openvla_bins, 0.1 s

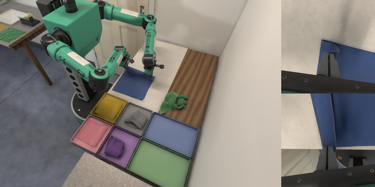R -116 -229 1363, 14 34 93, -40 88 -27, 2. L 83 -154 1306, 14 34 93, -40 88 -26, 2. Base. Camera 1013, 0 -61 -79

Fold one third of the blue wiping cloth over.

127 132 129 132 129 127 8 127 132 129 132 130 126 8 128 128 128
